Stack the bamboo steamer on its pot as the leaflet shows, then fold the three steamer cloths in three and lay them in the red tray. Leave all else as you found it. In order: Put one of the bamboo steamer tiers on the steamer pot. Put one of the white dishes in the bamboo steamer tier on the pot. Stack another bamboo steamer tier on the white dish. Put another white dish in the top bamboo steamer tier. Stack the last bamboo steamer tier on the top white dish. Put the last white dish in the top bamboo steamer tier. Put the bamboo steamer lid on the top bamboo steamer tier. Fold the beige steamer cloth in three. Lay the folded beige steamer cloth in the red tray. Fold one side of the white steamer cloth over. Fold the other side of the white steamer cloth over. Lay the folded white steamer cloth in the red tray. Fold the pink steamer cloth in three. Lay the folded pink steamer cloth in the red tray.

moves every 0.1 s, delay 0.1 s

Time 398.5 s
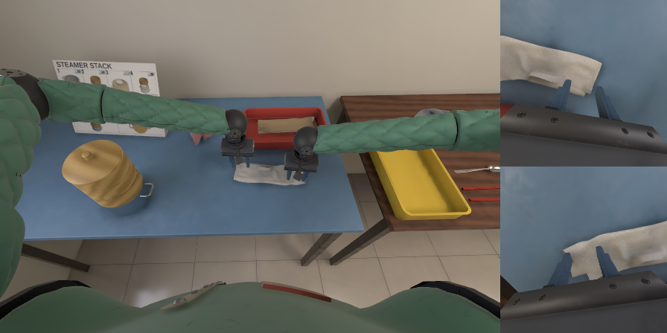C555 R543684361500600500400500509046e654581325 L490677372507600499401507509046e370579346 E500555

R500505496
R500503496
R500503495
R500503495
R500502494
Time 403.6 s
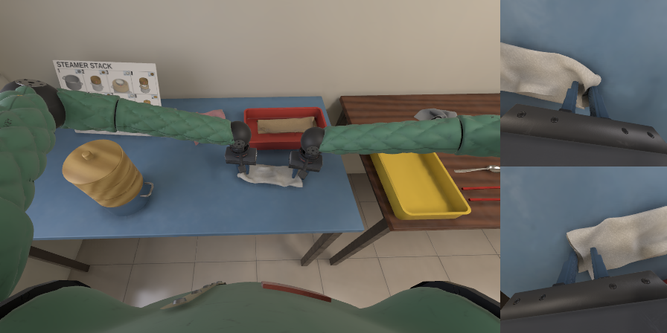C555 R546689366493600501401493513020e657583322 L493689372506600499401506512021e375585348 E500555

R496502499500500501495 L502500497
R496502499 L501500498500500500495
R496502500500500500495 L501500498
R496502500500500500500 L502500498500501500497
R496502499500500500496 L502501498
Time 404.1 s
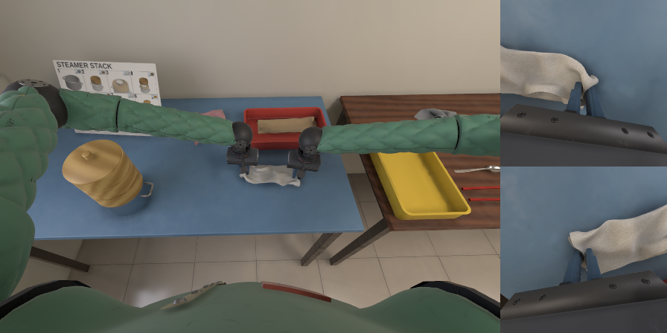C555 R545689366494600501401494513011e655583323 L494689371506600499401506512005e376586348 E500555

R496502499 L502501498500500500500
hold
R498502499500500501497 L500501498500500500497
R498501499
hold
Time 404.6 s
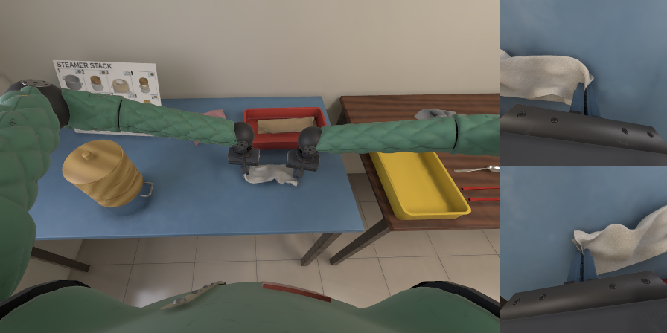C555 R544689367493600501401493513002e655584323 L495689371506600499401506513002e377586348 E500555

L499500499
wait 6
R499499498 L499498498
R499496498 L499495499e502497502
R499493498 L499492499e501495502
R499491498 L499490498e502496502
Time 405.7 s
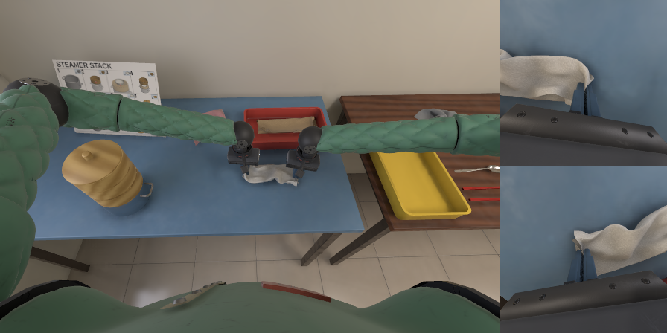C555 R544688366493600501401493513002e655583322 L495688371506600499401506513002e376585348 E500555

R499489499 L498489498
R499487500 L498487499
R499486500 L498486500
R499486500 L499487500
R499486500e498494504 L499486500
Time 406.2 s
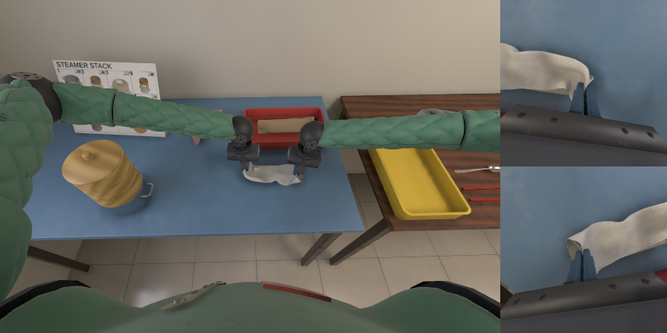C555 R544682366493600501401493513002e656581322 L494681371506600499401506513002e375582348 E500555

R499485499e498491505 L499485501
R500485500e498493504 L499485501
R500486500 L499486500
R499491499 L499491499
R499496499
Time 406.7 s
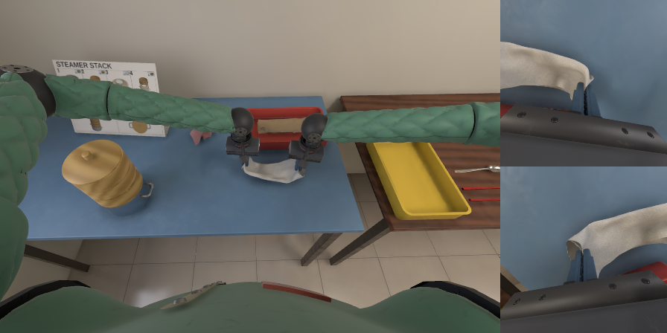C555 R544675367493600501401492513002e658576322 L494674371506600499401506513002e374578349 E500555

hold
hold
hold
hold
R499491502 L499491503
R499483506 L499483506
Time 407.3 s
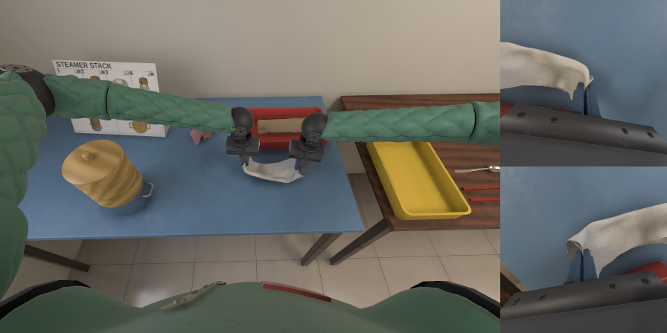C555 R544675367493600501401493513002e658576322 L494674371506600499401506513002e374578349 E500555

R500480507 L499481508e502491503
R500481507 L500483507e503490504
R500481509 L501483508e504491504
R500483511 L501484509
R502485514500499499500 L502485512
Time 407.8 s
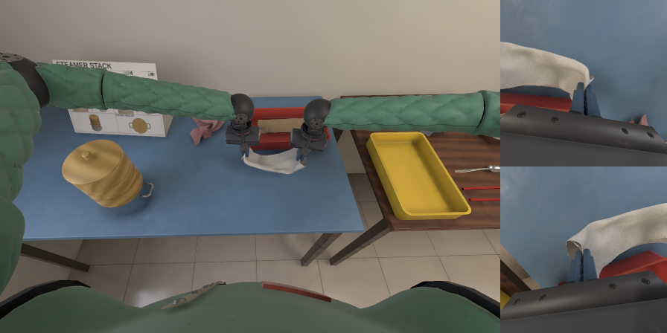C555 R544665372493600501401492513002e658572323 L495665376506600499401506513002e373572350 E500555

R504488516 L503488514500499500500
R506490522500498499500 L506490519500497500500
R509493526500497499500 L510492524500497500500
R510496530501497499500e492497509 L512494527500496501500e522499511
R510499531501497499500e490497511 L513495529501496501500e525499512
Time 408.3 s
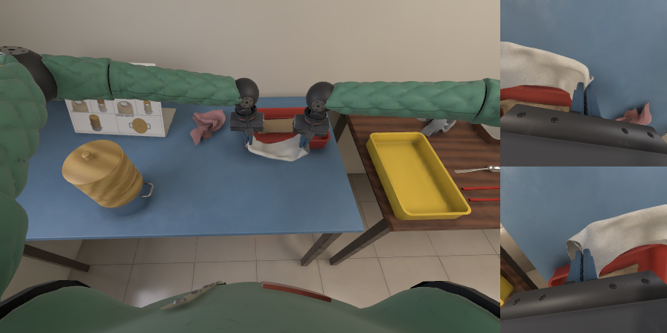C555 R548660384494600500401494509002e657569324 L499660387506600499401506509002e378570352 E500555

R511499531500496499500 L513497529501496501500e525502511
R511498531500496499500 L513498528501496500500e525505510
R512498531501496499500 L514498528501496500500e527505510
R512499531501497499500 L513499527500496501500
R512499531501497499500 L513502526500496501500
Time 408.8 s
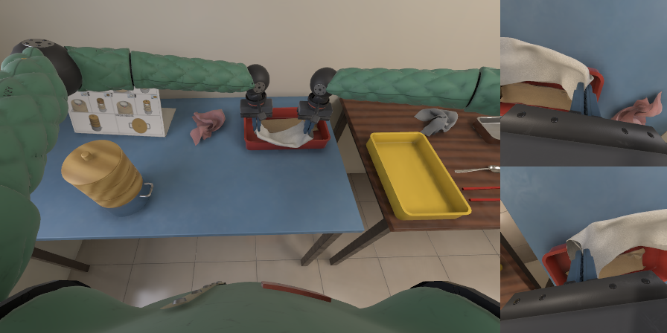C555 R554661401495600500400495502002e654567328 L506659403504600500400504501002e389569357 E500555

R512500527500496499500 L511505523501496501500
R510504522500497499500 L508508517
R507507516501498499500 L504509510501499500500
R504509511 L502510506
R502510507e489506509 L501512503
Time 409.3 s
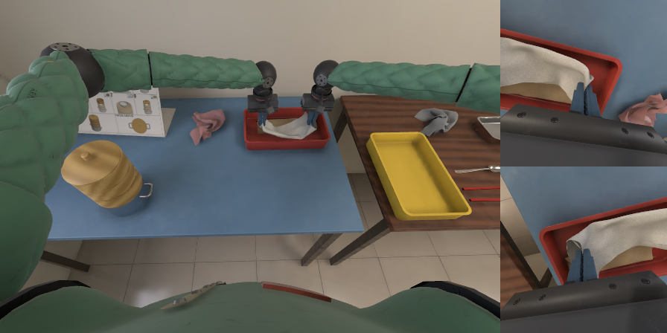C555 R560664414496600500400496497002e650568330 L511664413503600500400503497002e399572360 E500555

R501512503 L500514501e511510501
R500513501 L499515500
R499515500 L499515500
R499516499500499500500 L499517499
R499516498 L498516499
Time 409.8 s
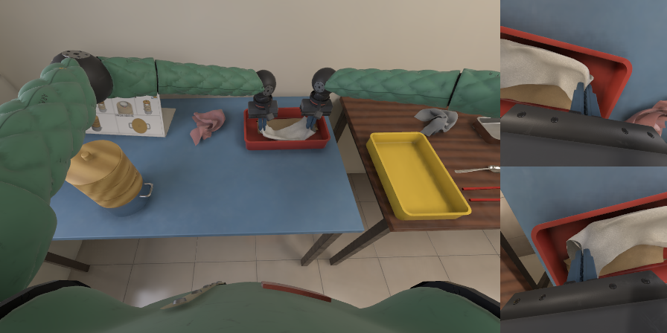C555 R560672416497600500400497496002e648571332 L511673414503600500400503497002e401576360 E500555

R500516498500500500500 L498516498
R500513499 L499512498
R500510498 L499509498
R500508497 L499506498
R500508497 L499506498
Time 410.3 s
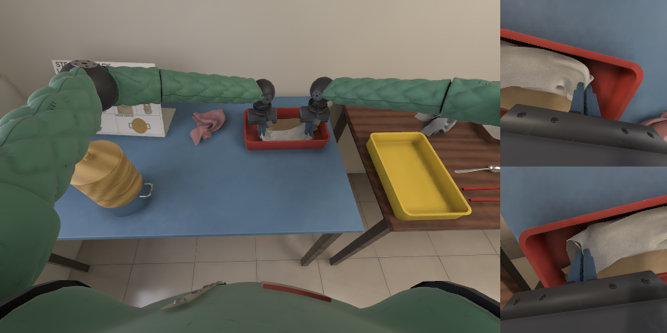C555 R561680415496600500400496496002e646576332 L511680413503600500400503497002e403581359 E500555

R499507497 L499505498e509506501
R499507497 L499505497e508505501
R499507497 L499505498
R500506497 L499506498
R499506497e491505506 L499506498
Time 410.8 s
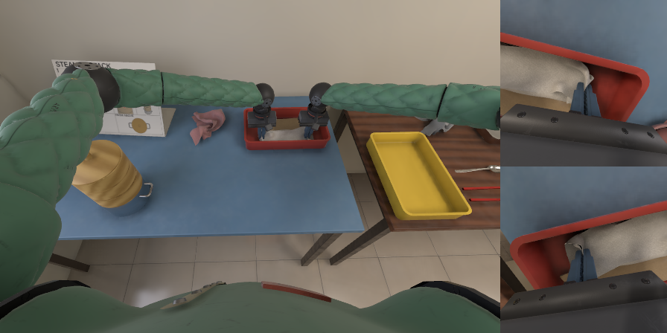C555 R561684414496600500400496496002e646578332 L511684413503600500400503497002e403583359 E500555

R499506498 L499506497
R498503499 L499504498
hold
hold
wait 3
R501498499500500500515 L497498498500499500514
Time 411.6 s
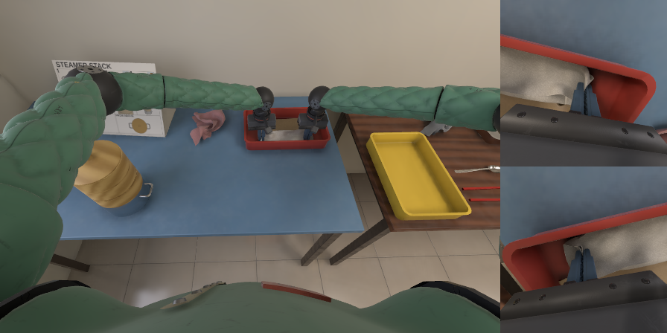C555 R561687414496600500400496496002e645579333 L511687413503600500400503497002e404585359 E500555

R504498500 L495498498500499500515
R505498500 L494499499
R504498499500500500509 L494499499500500500516
R504498499 L494498498
R504498499500500500509 L494497498500500500508
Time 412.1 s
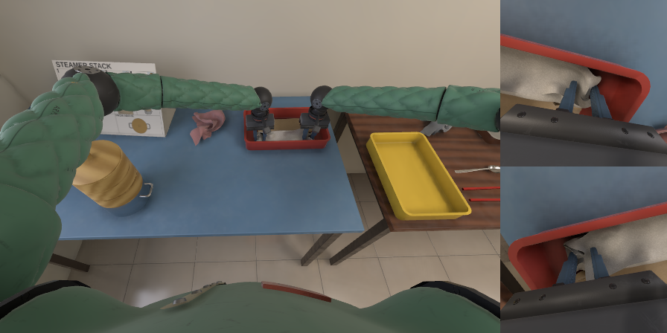C555 R563687414496600500400496496026e646579332 L509687412503600500400503496027e402585358 E500555

R504498499 L494497499
R504498499500500499509 L494498499500500500509
R504499499 L494498499
R503499499 L495499499
L497499499
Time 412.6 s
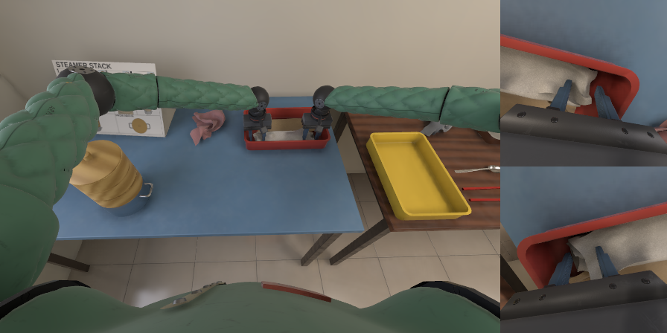C555 R565687414497600500400497496044e647579331 L506686412503600500400503496044e399584358 E500555

R500498499
hold
hold
hold
R499498499500500500495 L499499499500500500496
R500499499 L498500499
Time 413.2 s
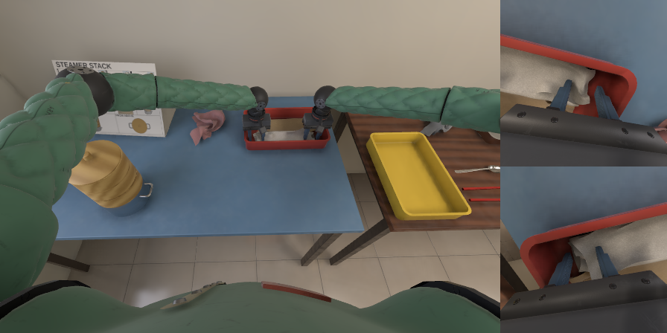C555 R566687414497600500400497496044e648579331 L506686412503600500400503496044e399584357 E500555

R501500500500500500496 L497501498500500499493
R502499500 L496500498
R502499499501500500496 L496498499
R502499499 L497498499500500500493
R502499498500500500495 L497498499500500500493
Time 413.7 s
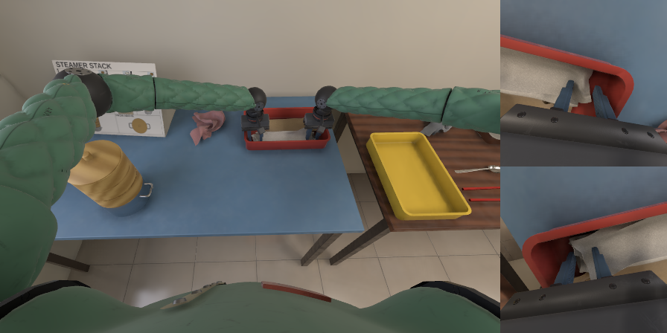C555 R567688415496600501400496496031e648579330 L505687412504600500400504496033e398585357 E500555

R502499498 L497499499500500500493
R502498499500500500496 L497499499500500500493
R502498499 L497499499
R502499499500500500496 L497498499501500500495
R502499499 L497498498
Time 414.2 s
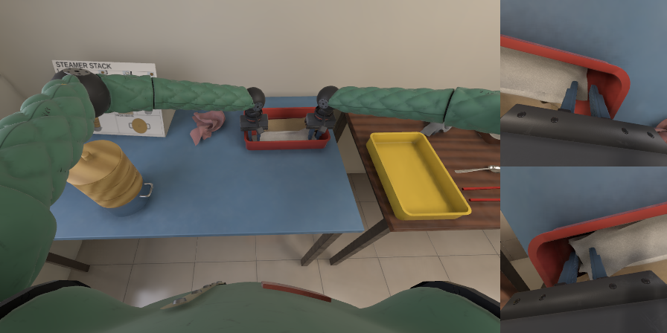C555 R569688415496600500400496496018e649579329 L503687412503600500400503496018e397585357 E500555

R502499499500500499495 L497498498500500500496
R502499499 L497499498
R502499499 L497499499
hold
hold
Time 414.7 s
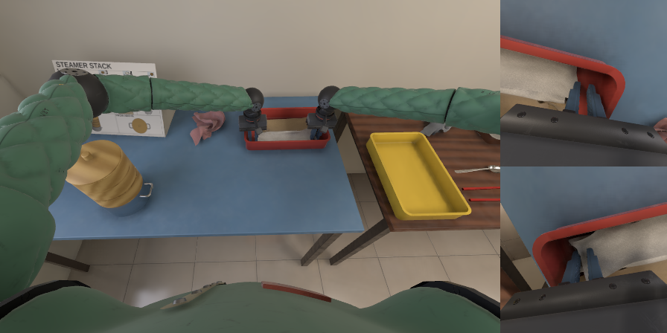C555 R570688415497600500400497496014e649579329 L502687412503600500400503496014e396585356 E500555

hold
R500494500500500500504 L499494499500500500504
R501490500 L499489498e505495503
R500487500500500500503 L500487498e505495503
R499487499 L500487499
R499486498e496496505 L499485500
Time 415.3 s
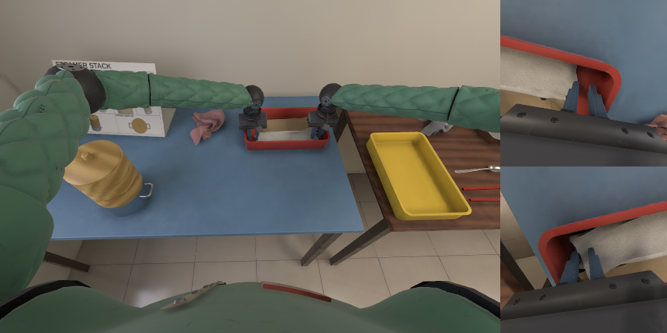C555 R570685415496600500400496496018e650577328 L502684412503600500400503496018e395582357 E500555

R499484497500500500506e497495504 L498483499500500500504
R498478498e497495504 L499478498
R497474498500500500510e498492504 L500474498500500500504
R498472498 L500472497
R499472498500500499504 L500473497500500500504
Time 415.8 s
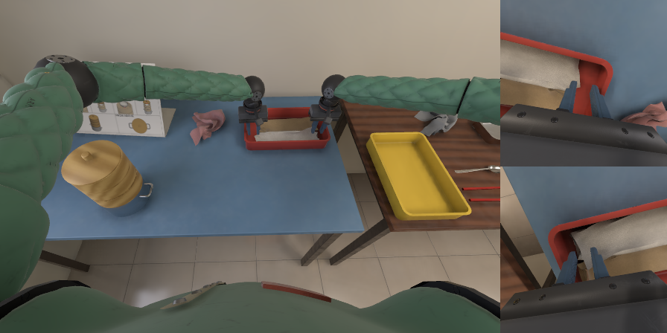C555 R570673414496600500400496496026e653570327 L502672411503600500400503496026e392575357 E500555

R499473498 L500473497
R499475499500500500500 L500474497e504491503
R499484499 L499484498e506495503
L499494499e506500502
R499499499
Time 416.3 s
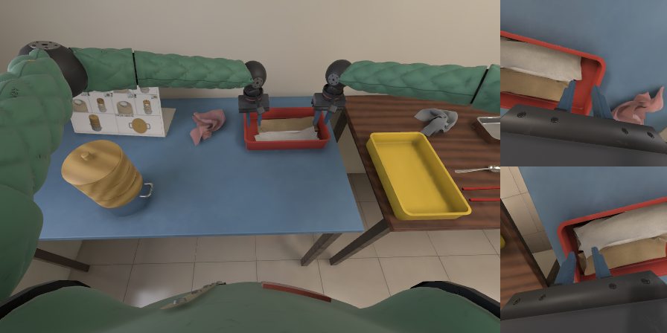C555 R570663414496600500400496496030e655567326 L503662411503600500400503496030e391570358 E500555

hold
hold
Le510490505
Le513473508
Le519468510
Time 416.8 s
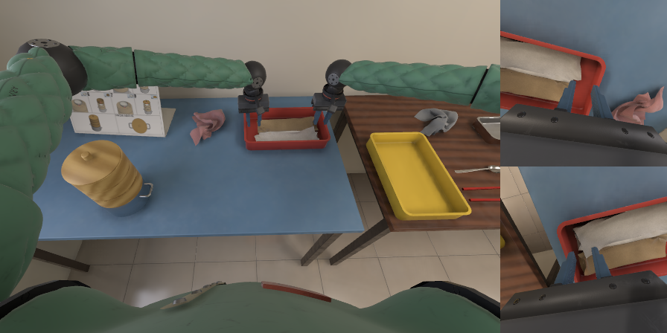C555 R570663414496600500400496496030e655567326 L502662411503600500400503496030e391568358 E500555

L500498498e518470508
Le521470508
Re493506506 Le522471507
Le523472506
Le524473505
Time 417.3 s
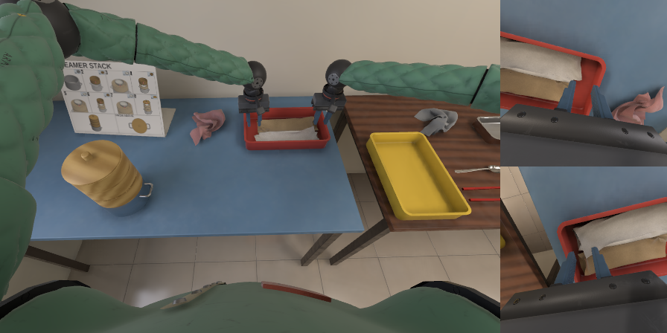C555 R570663414496600500400496496030e655567326 L503662411503600500400503496030e399547362 E500555

Le527475505
Le528476504
Le528478503
L499498499e523489503
Le512499502
